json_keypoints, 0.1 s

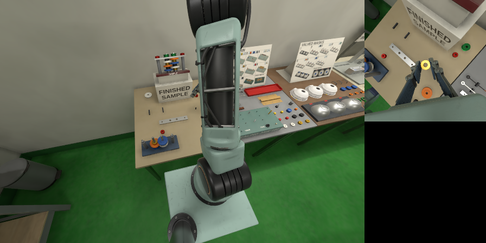R 529 -85 173, 24 34 -91, 81 -58 0, 27. Base. Camera -11 119 704, 54 -13 -83, -23 -97 0
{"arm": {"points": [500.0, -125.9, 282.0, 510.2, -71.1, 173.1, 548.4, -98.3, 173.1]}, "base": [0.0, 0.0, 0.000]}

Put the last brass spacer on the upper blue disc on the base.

{"arm": {"points": [470.2, -90.1, 282.1, 476.6, -36.4, 173.3, 510.0, -54.5, 172.9]}}
